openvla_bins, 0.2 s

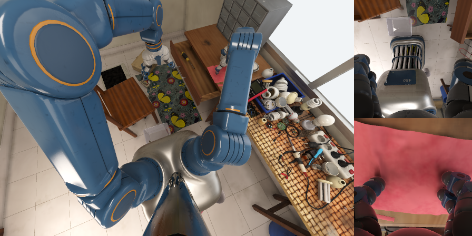R 333 -342 837, 1 36 93, 93 -35 12, 78, tips 0 -51 116, 15 49 117, -15 50 118. L -84 -222 543, 0 36 93, 93 -34 13, 115, tips 0 72 116, 15 -71 117, -15 -71 117. Camera 813, 0 -36 -93

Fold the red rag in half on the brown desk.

124 131 128 128 127 125 184 128 128 128 128 129 128 128 129 128 128 128 128 128 128 128 255 128 128 128 128 128 128 128 128 128
